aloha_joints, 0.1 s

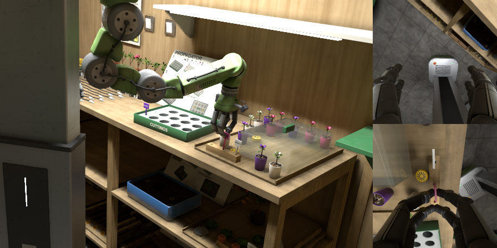R joints 61 -24 83 50 127 144 -80, 282 -529 938, 4 6 -100, -81 59 0, 0, tips 18 -5 146, 18 9 146, -18 4 146, -18 -6 145. L joints -13 -52 94 76 106 164 -151, 366 131 987, 0 0 -100, 0 -100 0, 126, tips 18 74 147, 18 -74 147, -18 -74 147, -18 74 147. Torso joints 746. Base. Camera -1182 -587 1473, 94 12 -33, 16 -98 8
[-0.227, -0.913, 1.643, 1.329, 1.852, 2.855, -2.633, 1.00, 0.018, 0.074, 0.147, 0.018, -0.074, 0.147, -0.018, -0.074, 0.147, -0.018, 0.074, 0.147, 1.064, -0.419, 1.457, 0.864, 2.216, 2.511, -1.403, 0.00, 0.018, -0.005, 0.146, 0.018, 0.009, 0.146, -0.018, 0.004, 0.146, -0.018, -0.006, 0.145, 0.746, 0.000, 0.000, 0.000]

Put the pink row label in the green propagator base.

[-0.227, -0.913, 1.643, 1.329, 1.852, 2.855, -2.633, 1.00, 0.018, 0.074, 0.147, 0.018, -0.074, 0.147, -0.018, -0.074, 0.147, -0.018, 0.074, 0.147, 1.058, -0.431, 1.548, 0.818, 2.158, 2.584, -1.454, 0.00, 0.018, 0.011, 0.138, 0.018, -0.015, 0.133, -0.018, -0.019, 0.133, -0.018, 0.016, 0.133, 0.746, 0.000, 0.000, 0.000]
